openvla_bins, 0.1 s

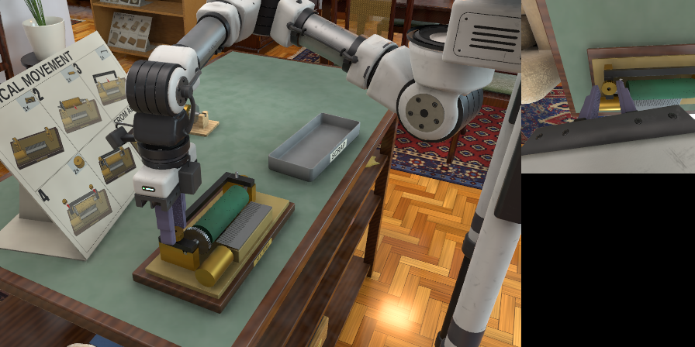R -131 82 730, 0 85 53, 26 -51 82, 30. Base. Camera 1391, 0 -85 -52

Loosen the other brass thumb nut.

128 128 128 128 131 130 69 128 128 128
